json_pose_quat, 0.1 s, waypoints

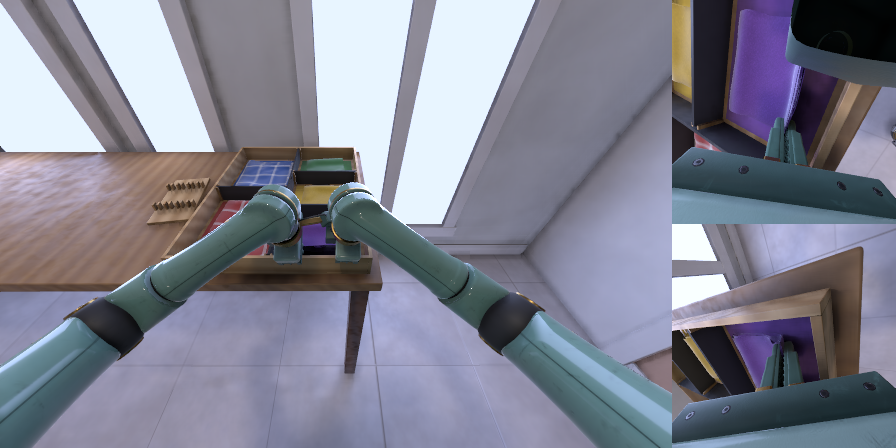R 594 -19 33, 45 5 -89, -90 2 -45, 3. L 592 91 33, 45 -5 -89, -89 -3 -45, 3. Base. Head 0 42. Camera 220 0 447, 74 0 -67, 0 -100 0
{"right": {"position": [0.594, -0.019, 0.033], "rotation": [0.181, -0.685, 0.691, -0.143], "gripper": 0.003}, "left": {"position": [0.592, 0.091, 0.033], "rotation": [0.144, -0.696, 0.680, -0.181], "gripper": 0.003}, "base": [0.000, 0.000, 0.000], "head": [0.000, 0.732]}

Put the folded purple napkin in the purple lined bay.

{"right": {"rotation": [0.180, -0.686, 0.691, -0.142], "gripper": 0.017}, "left": {"position": [0.591, 0.091, 0.032], "rotation": [0.149, -0.694, 0.679, -0.186], "gripper": 0.018}, "head": [0.002, 0.733]}
